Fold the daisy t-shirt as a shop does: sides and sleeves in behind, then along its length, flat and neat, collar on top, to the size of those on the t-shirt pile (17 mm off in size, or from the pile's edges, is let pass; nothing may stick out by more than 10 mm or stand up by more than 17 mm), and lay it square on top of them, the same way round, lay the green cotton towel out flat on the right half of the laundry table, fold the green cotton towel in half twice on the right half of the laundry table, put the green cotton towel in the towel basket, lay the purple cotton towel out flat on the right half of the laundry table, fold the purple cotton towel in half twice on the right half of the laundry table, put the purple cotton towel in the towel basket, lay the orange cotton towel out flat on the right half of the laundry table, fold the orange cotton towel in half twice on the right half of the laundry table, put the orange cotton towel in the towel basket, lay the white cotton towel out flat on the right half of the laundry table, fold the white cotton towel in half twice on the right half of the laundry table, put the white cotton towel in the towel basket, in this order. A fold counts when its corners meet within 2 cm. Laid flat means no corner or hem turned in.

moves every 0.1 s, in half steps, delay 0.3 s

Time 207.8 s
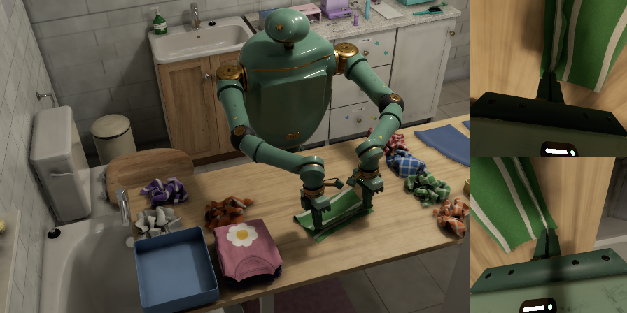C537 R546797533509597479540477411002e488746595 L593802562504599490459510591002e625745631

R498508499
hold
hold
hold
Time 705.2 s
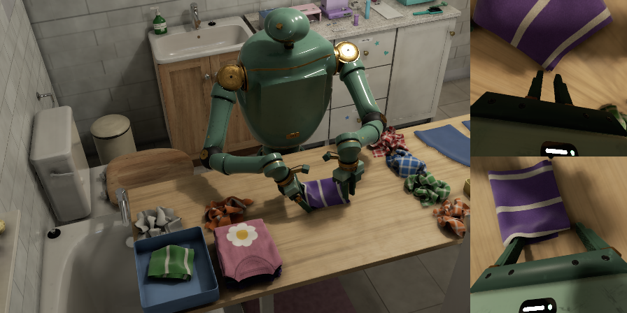C537 R542805575554584504510498400102e456780615 L579800572506600493580500560023e612767635

R500496494 L494514510500500500496
R501498496 L496514509
R502500499500496500500 L498512507500500500497
R502500501500490500500 L499508502
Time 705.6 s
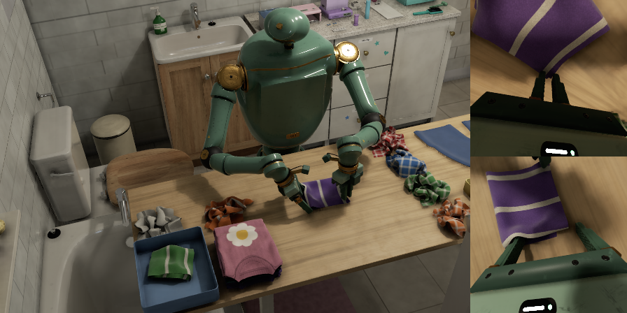C537 R542805574555584504510498400102e457779615 L577803574502600497580500560015e612768636

R504500501500488500500 L499506502500500500497
R504500501500488500500 L499506502
R505498503500490500500 L501506502
R505500503500494500500
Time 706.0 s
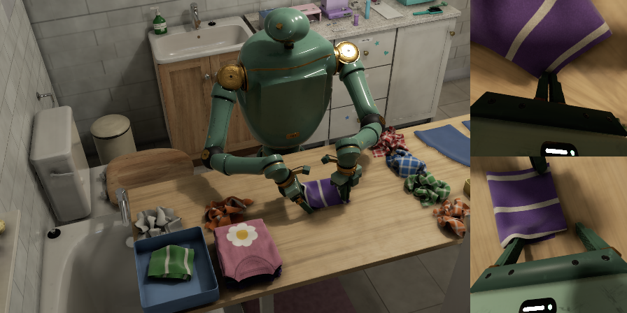C537 R542805573554584506513498401102e458779614 L577806575502600497580500560005e612770637

hold
R502500501
hold
hold
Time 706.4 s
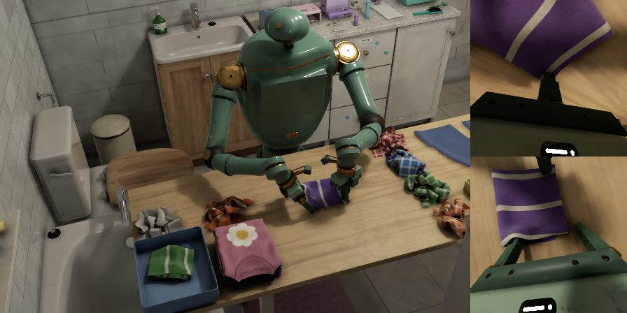C537 R543805574554584509520498402102e460778613 L576806576502600497580500560000e612770637

hold
R500500500500498500500
hold
R498500501
R498500501
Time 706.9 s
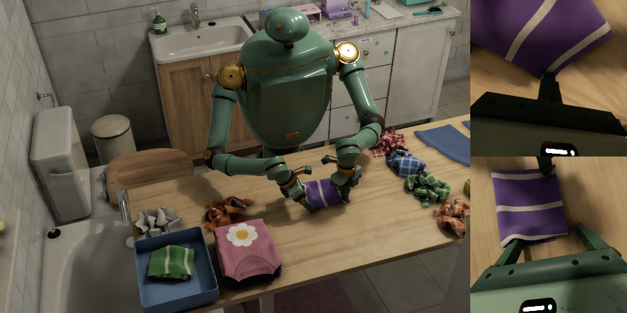C537 R544805574554584510520498402102e460778613 L577806576502600497580500560000e612770637

hold
hold
R501500502500500500496
R499500502
R499502504500500500496
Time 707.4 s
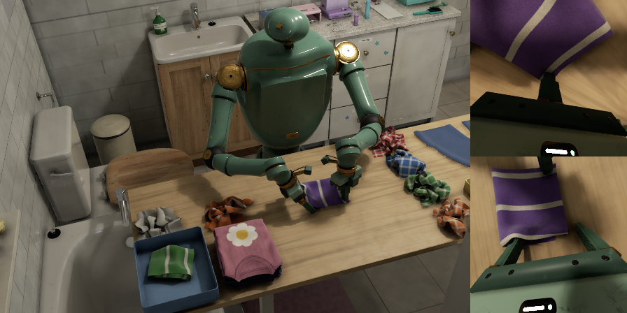C537 R543805574554584510521498402102e460778613 L577806576502600497580500560000e612770637

R499502504
R499500504500500500496
R499500504
R499500502498500501496
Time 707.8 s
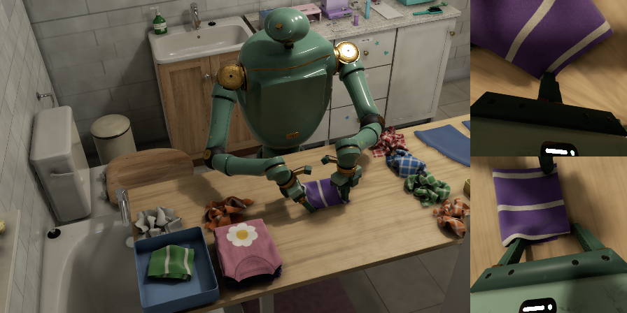C537 R543805574554584510521498402093e459778613 L577806576502600497580500560000e612770637

hold
R500500500500500500496
hold
R500500500500500500496
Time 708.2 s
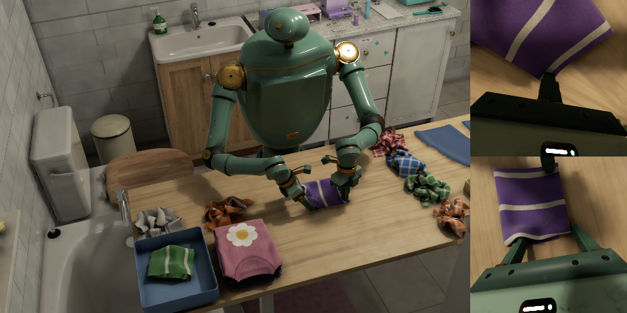C537 R543805575554584510521498402085e459778613 L577806576502600497580500560000e612770637

hold
R500500500500500500496
hold
R500500500498500501496
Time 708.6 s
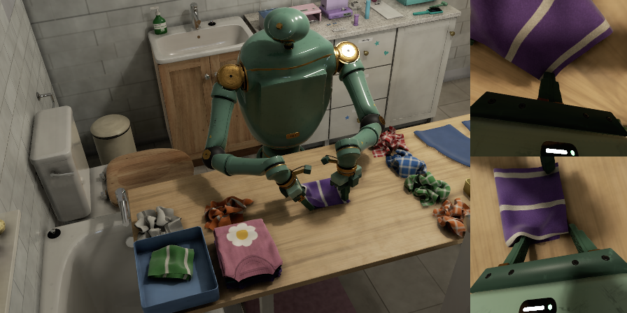C537 R543805575554584510521498402077e459778613 L577806576502600497580500560000e612770637

hold
R500500500500500500497
hold
hold
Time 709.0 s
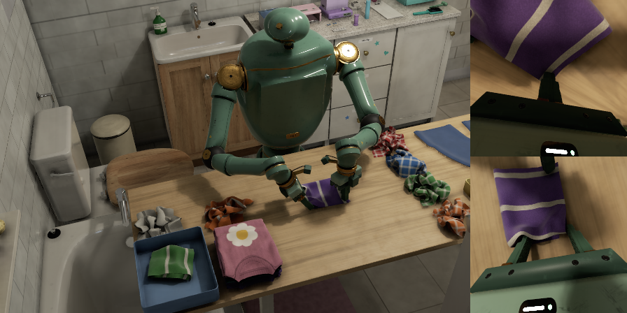C537 R543805575554584510521498402070e459778613 L577806576502600497580500560000e612770637

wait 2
R502500499
R502500499500500500505
hold
R500500500500500500497
hold
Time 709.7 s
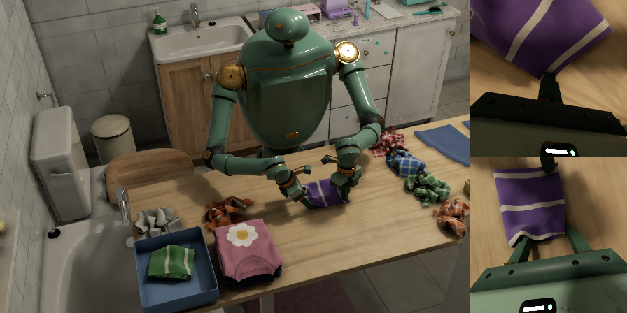C537 R543805575554584510521498402067e459778613 L577806576502600497580500560000e612770637

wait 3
R500498500
R498496501
R496492501
R494488500
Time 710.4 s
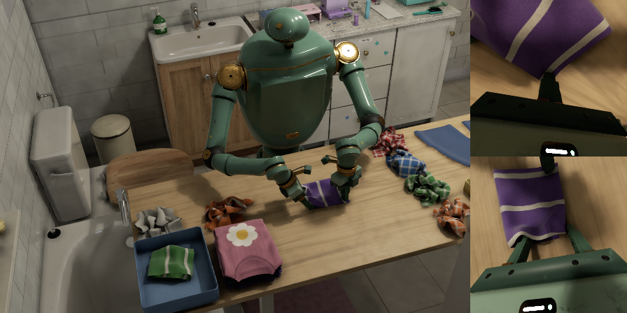C537 R543805575554584510521498402069e459778613 L577806576502600497580500560000e612770637

R489484497
R482482495
R479482493
R482484495
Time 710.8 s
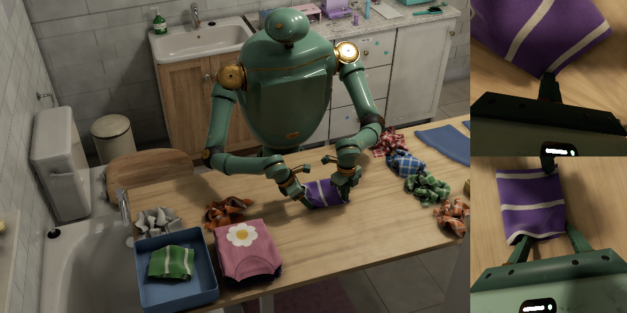C537 R542804574554584510521498402069e458777613 L577806576502600497580500560000e612770637

R486488496
R489490497
hold
hold
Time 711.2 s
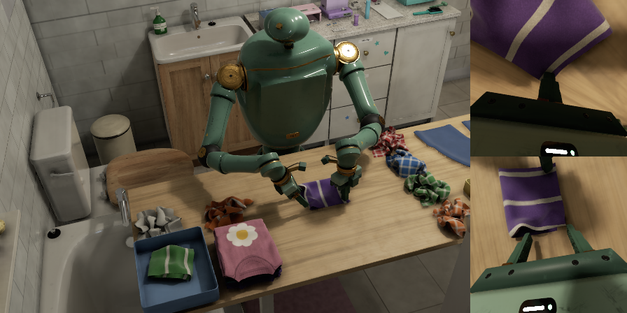C537 R538800573554584510521498402069e455775612 L577806576502600497580500560000e612770637

hold
R494496508501500498496
R488490516503500495500
R482486526504502491496
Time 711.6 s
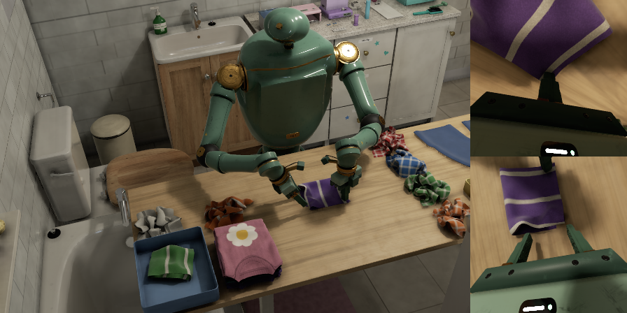C537 R537799573554584510521498402069e454774612 L577806576502600497580500560000e612770637

R480486533505502488500e466514526
R482488540506500486496
R488492545504500486500
R494494545503502489496
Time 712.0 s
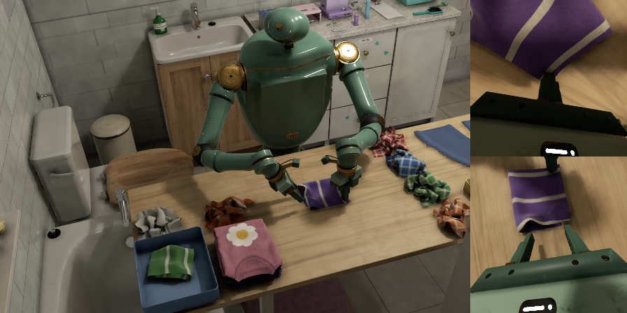C537 R534797577558581511520499402061e450775614 L577806576502600497580500560000e612770637

R497496542503502489500
R498498532504502491496
R500498523
R503496510501500498496
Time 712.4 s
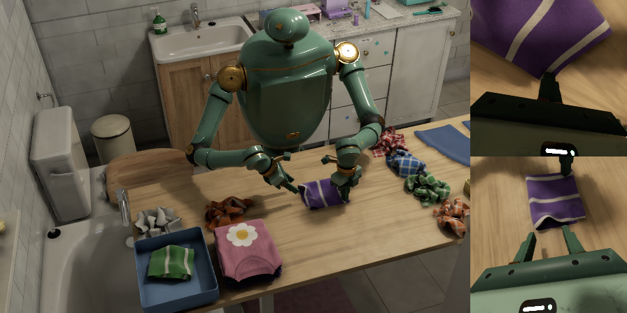C537 R532796586565575512519500402053e443778621 L577806576502600497580500560000e612770637

R501498504
R500500500500500500496
hold
R500500500500500500496
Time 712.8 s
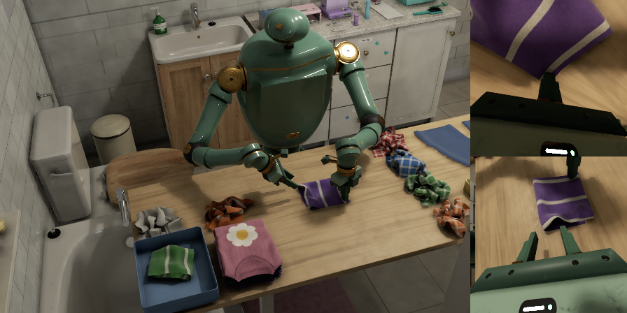C537 R532795590568572513518500402045e440780624 L577806576502600497580500560000e612770637

R502496501503506503500
R504492501506514507496
R506490498509520510500
R508490498512526513500
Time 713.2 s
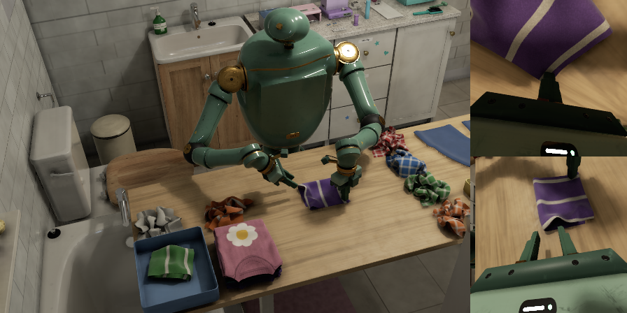C537 R532795590568572512517501401037e440780624 L576806576502600497580500560000e612770637

R508490498514530515500
R506490498514530515500
R506492498514528515500e513486480
R506494498513528515503
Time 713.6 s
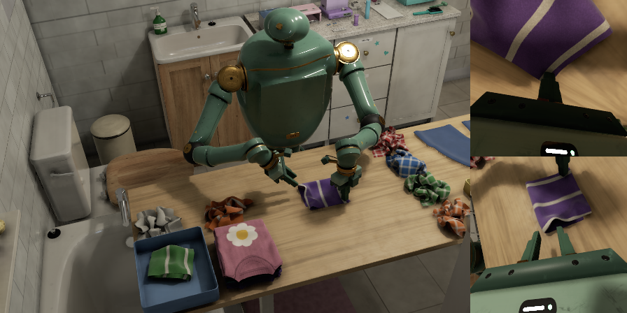C537 R533793590563577507500509400033e440777621 L576806576502600497580500560000e612770637

R508494500513530515500
R510496499513530515496
R510498499511530509500
R508498500508534506500
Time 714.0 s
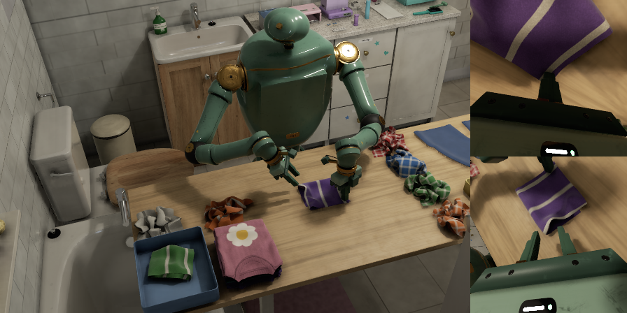C537 R535792589556583502477518404036e443774617 L577806576502600497580500560000e612770637

R504500501504536505500
R504500501504534505500
R504502501504534505500
R504504501504534505500e513502496
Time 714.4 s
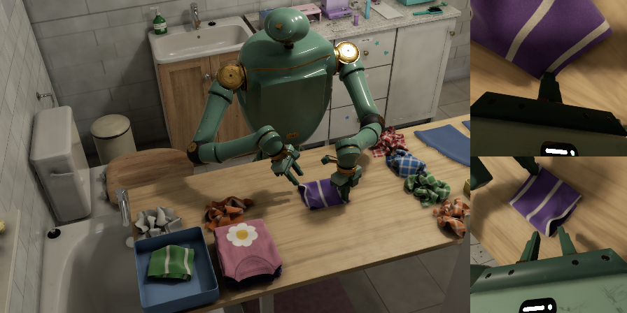C537 R536792589550587496453522414036e445771613 L576806576502600497580500560000e612770637

R507504502503536503500
R507504502503534503500
R506504498504534505500
R506504498504534505503
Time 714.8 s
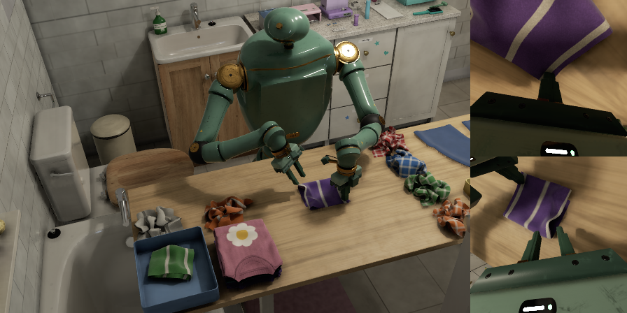C537 R537792589544589486432522430032e447770612 L577806576502600497580500560000e612770637

R506506500504536505500
R506506498504534505496
R508508498503528503500
R510510497503522503500
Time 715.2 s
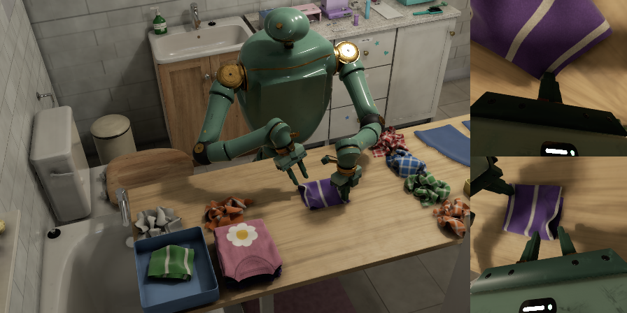C537 R539793589536590478416521450035e451769609 L576806576502600497580500560000e612770637

R511516495502512501500
R510522493
R507526494
R505524495
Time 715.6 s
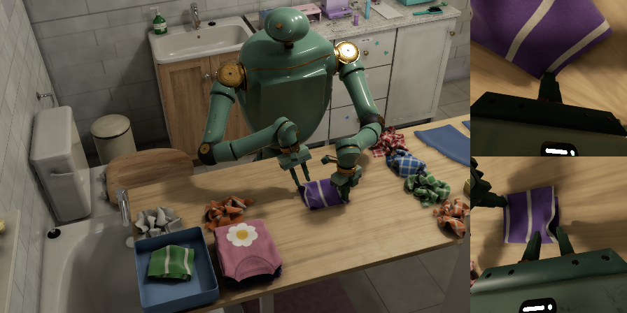C537 R540796588529592473407520468031e456768607 L577806576502600497580500560000e612770637

R503518497
R503512497
hold
hold
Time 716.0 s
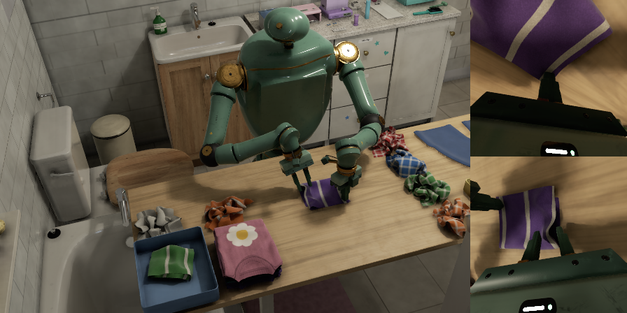C537 R542801587529592473407520468031e458771608 L577806576502600497580500560000e612770637

hold
R500500500500500500497
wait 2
R501498502500500500497
hold
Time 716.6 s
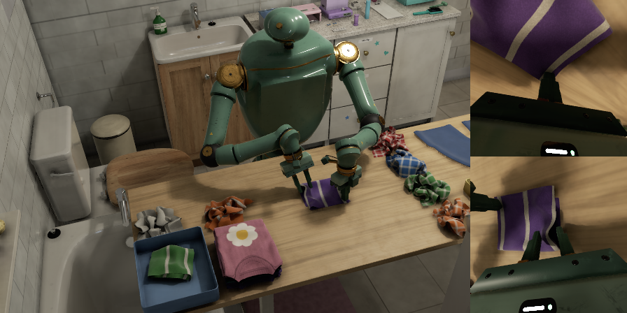C537 R542802587529592474407520468031e458772609 L577806576502600497580500560000e612770637

R500500500500500500497
hold
R498500501500500500497
hold
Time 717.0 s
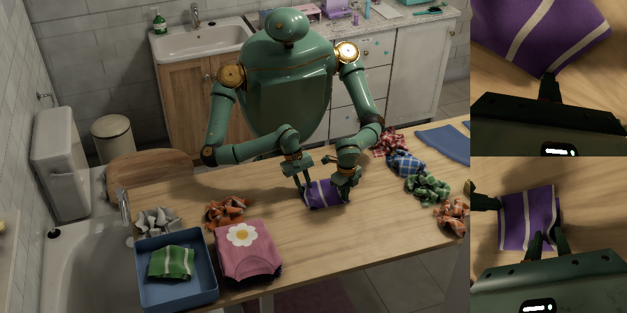C537 R542802587529592474407520468025e458772609 L577806576502600497580500560000e612770637

R500498500500500500497
hold
R500500500500500500497
R501500502
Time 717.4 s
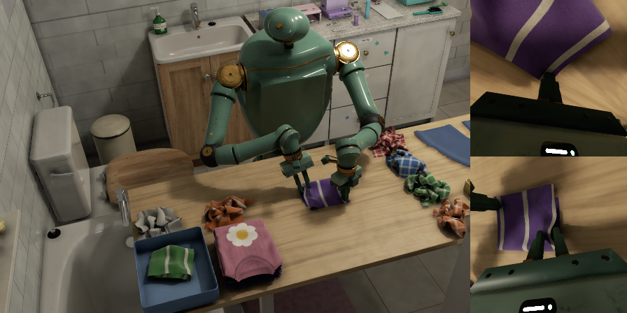C537 R542802587529592474407520468019e458772609 L577806576502600497580500560000e612770637

R501500502500500500497
hold
R500498500500500500497
hold
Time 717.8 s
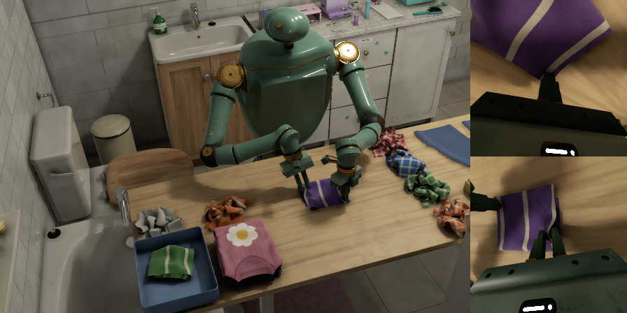C537 R542802587529592474407520468013e458772609 L576806576502600497580500560000e612770637

R500500500500500500497
R500500500
hold
hold
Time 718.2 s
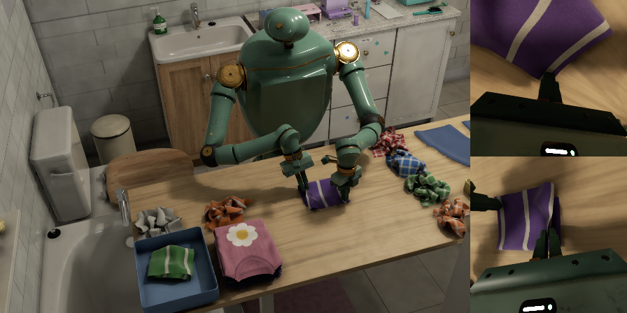C537 R542802587529592474407520468005e458772609 L577806576502600497580500560000e612770637

hold
R500500500500500500507
hold
hold
hold
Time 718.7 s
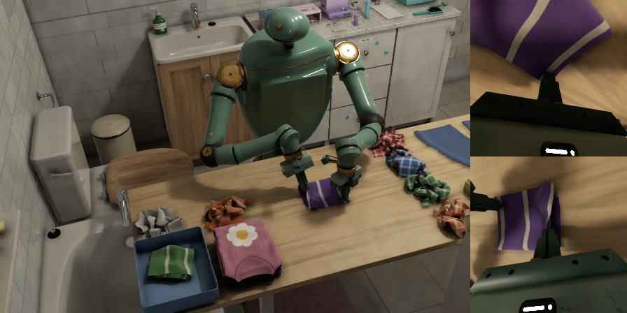C537 R542802587529592474407520468002e458772609 L577806576502600497580500560000e612770637

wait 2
R501494502
R501488502
R502482501
R503478503e508494492
R503474503
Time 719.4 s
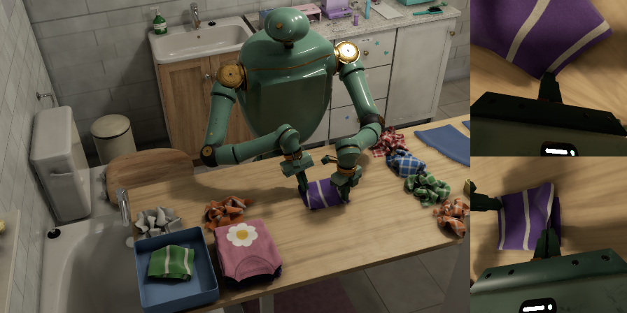C537 R542801587529592474407520468002e458772609 L577806576502600497580500560000e612770637

R501474504
R502474506
R502476508
R504482505
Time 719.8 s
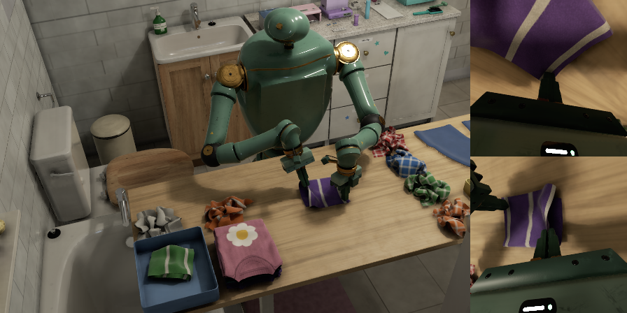C537 R543797587529592474407520468002e459770607 L577806575502600497580500560000e612770637

R503488503
R501494502
hold
hold
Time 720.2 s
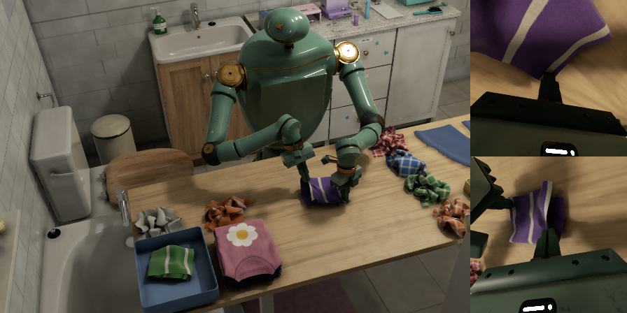C537 R543792588529592474407520468002e460767605 L577806576502600497580500560000e612770637

hold
R499502502498500499500
R497506503495500497500
R497508503495498495500
R495510505494498493500
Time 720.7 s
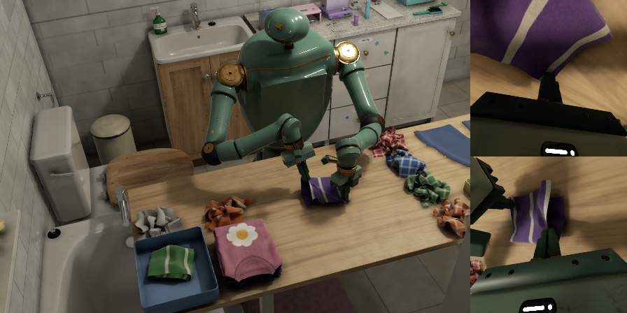C537 R543792589529592473407520468002e460767605 L577806575502600497580500560000e612770637

R496510507494498493500
R495510505492498494500
R495510505493498491500
R494510508495498491500
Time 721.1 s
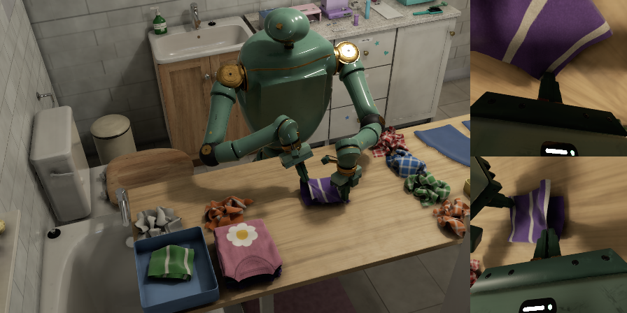C537 R542794590533589470409523466002e457770608 L576806576502600497580500560000e612770637

R493510510498498492500
R493508512500496492500
R493506512502496491500
R491506513502496493500
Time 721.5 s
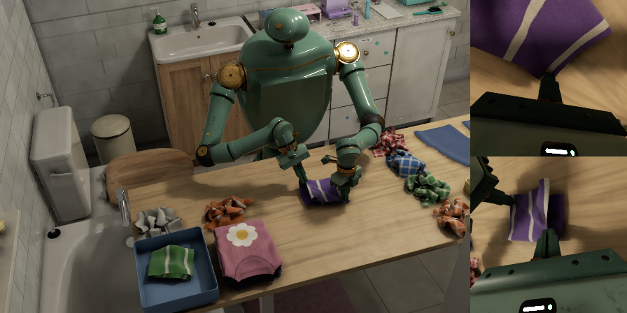C537 R541796591538586467410526464002e453773611 L576806576502600497580500560000e612770637

R491508511506494492500
R492510508508494492500
R493512504512496490500
R495512504514496492500
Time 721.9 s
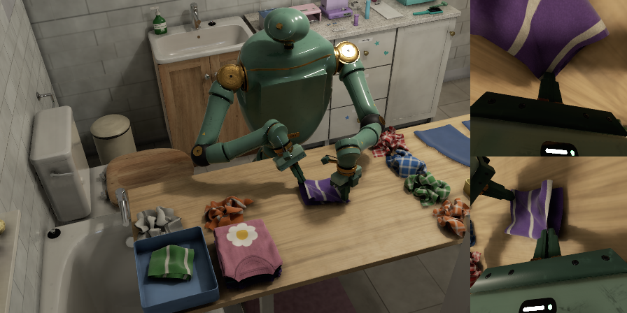C537 R540798593544584469413532462002e448775615 L576806576502600497580500560000e612770637

R494508502511496495500
R494506502507496496500
R496502501506498498500
hold
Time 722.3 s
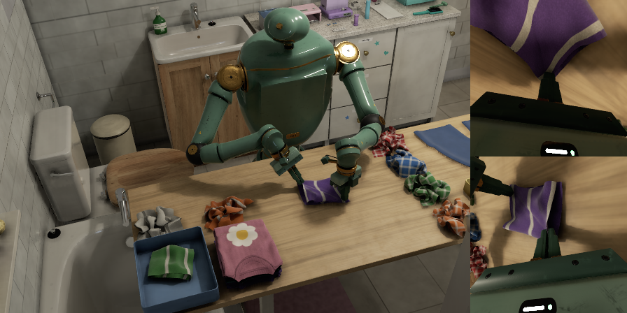C537 R539800594551583478417541462002e444776618 L576806576502600497580500560000e612770637

hold
hold
R496500501501500502520
hold
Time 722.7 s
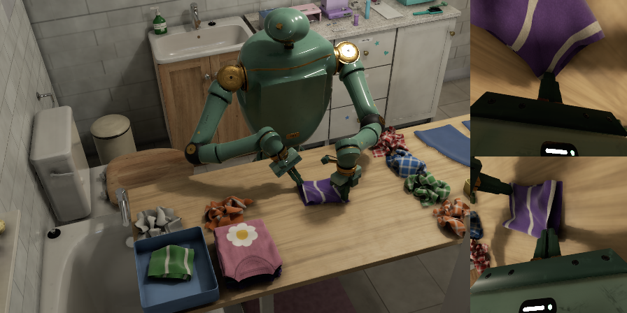C537 R539801594553583481418543462002e442776619 L576806576502600497580500560000e612770637

hold
R500498500500500500500
hold
R502500501
R501502502
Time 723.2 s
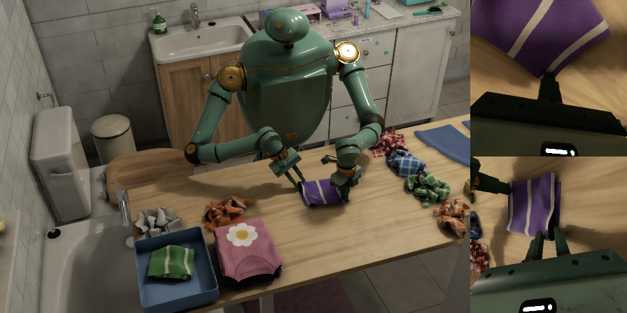C537 R538801594552583481418543462022e442776619 L576806576502600497580500560000e612770637

hold
R496496501 L502504501
R492488502 L502500501
R487482504 L502496501
R487480506 L501492502
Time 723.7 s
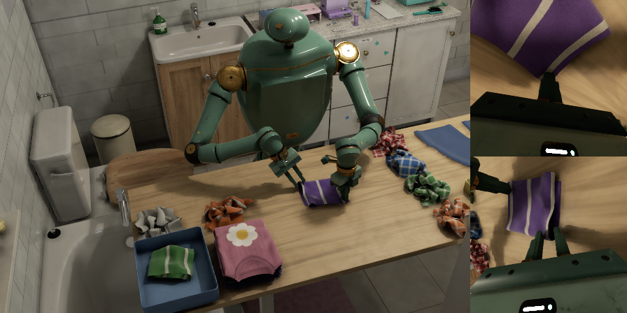C537 R538801594552583481418543462022e442776619 L576806576502600497580500560000e612770637

R488478508498498501500 L501488502500498500500
R492478508495496504500e499492496 L501484504499494502500
R494478510488492508500 L505480505498490507500
R497476513482486511500 L513472511494484510500
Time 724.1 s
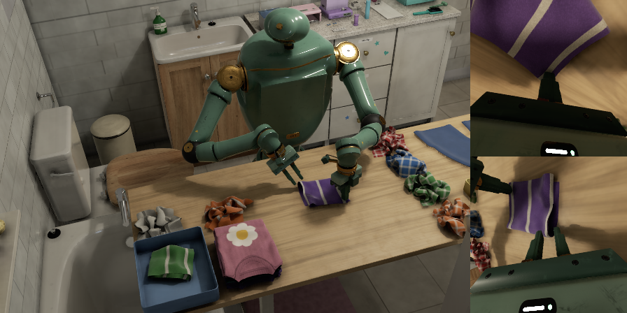C537 R536798595552583480418543462022e440774619 L577806576502600497580500560000e612770637

R500476515479484514500 L521464517495478512500e539502514
R502478516477484515500 L528460519495478512500
R502478516477484515500 L533458522495480512500
R502478516479486514500 L532454526495482512500
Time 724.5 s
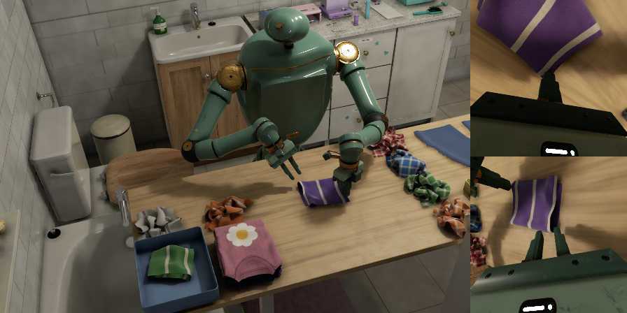C537 R534793597549584477419535454022e440771617 L578801577498600495575505566000e616769638

R504480515482488511500 L526456526497482511500
R503484512488490510500 L520466521498486507500
R502490508491494507500 L513478515499492504500
R502494506
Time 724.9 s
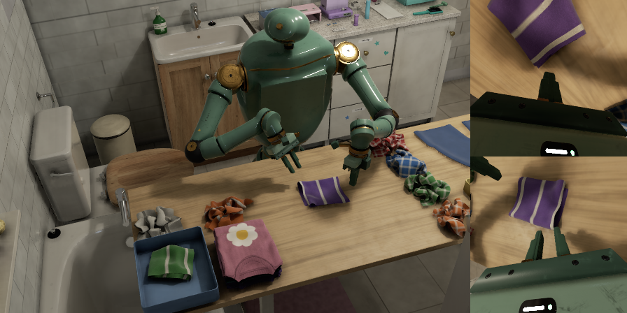C537 R535788600543584468422518440022e444769612 L584792581490599490563514576000e627767641

hold
L500498500
hold
R501500502499498502506 L501498504500498500534
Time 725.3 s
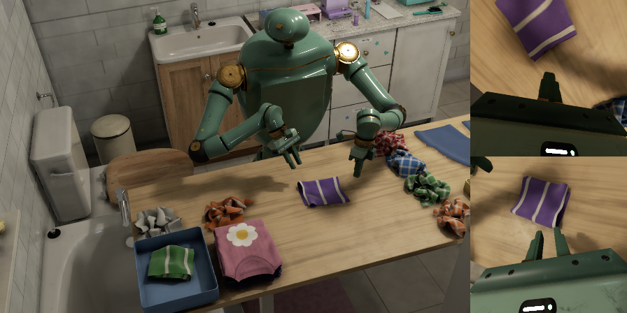C537 R536786602541584464424510436022e447767609 L587787585487598488557517580000e633765644

R505500503495492505500 L506494507499494502500
R511502503493486510500 L511488509495490504500
R516502504490482515500 L514484513493486506500
R520502505487478520500 L517482516493482506500
